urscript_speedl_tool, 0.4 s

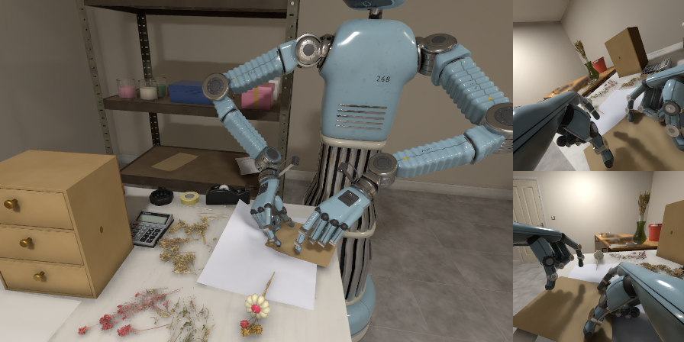R 93 479 637, 57 77 -29, -45 -1 -89, 48, tips 16 40 127, 16 138 127, 7 69 82, -9 63 72, -20 61 62. L 152 439 557, -23 97 8, 73 12 67, 47, tips 17 -40 127, 16 -138 127, 7 -69 81, -9 -62 72, -21 -61 62. Camera 493, 1 42 91, 100 -3 0

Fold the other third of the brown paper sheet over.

speedl(in_tool([0.000, 0.000, 0.000, 0.00, 0.00, 0.00]), a=5) # right
rq_move(144) # right
set_thumb([0.000, 0.000, 0.000]) # right
set_index([0.000, 0.000, 0.000]) # right
set_middle([0.000, 0.000, 0.000]) # right
set_ring([0.000, 0.000, 0.000]) # right
set_little([0.000, 0.000, 0.000]) # right
speedl(in_tool([-0.052, -0.018, 0.014, -0.06, -0.45, 0.35]), a=5) # left
rq_move(144) # left
set_thumb([0.000, 0.000, 0.000]) # left
set_index([0.000, 0.000, 0.000]) # left
set_middle([0.000, 0.000, 0.000]) # left
set_ring([0.000, 0.000, 0.000]) # left
set_little([0.000, 0.000, 0.000]) # left
